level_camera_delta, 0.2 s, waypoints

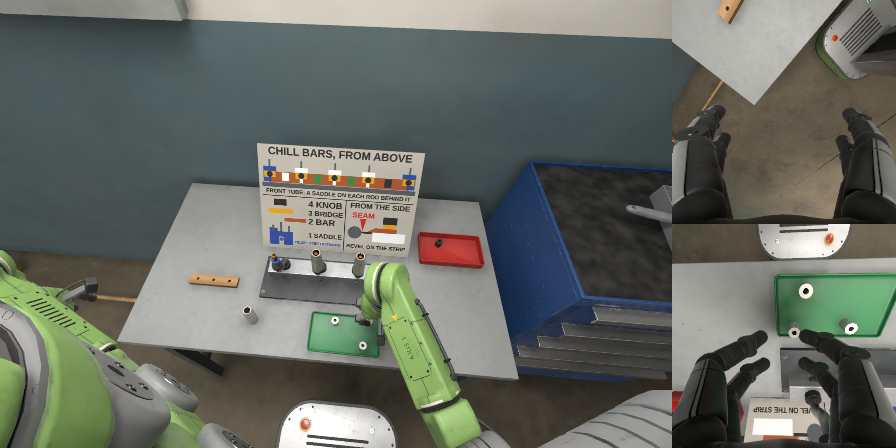R 108 793 263, 4 100 8, -100 4 8, 34, tips 18 -25 147, 18 25 147, -18 25 147, -18 -25 147. L -499 637 181, 0 100 0, 58 0 -82, 126, tips 18 74 147, 18 -74 146, -18 -74 147, -18 74 147. Base. Head 5 55. Camera 1656, 0 82 57, 100 0 0

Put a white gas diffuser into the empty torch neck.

R457506505497500502501t500500500i500501500m500500500r500500500 L500500500t500500500i500501500m500500500r500500500 B500500500
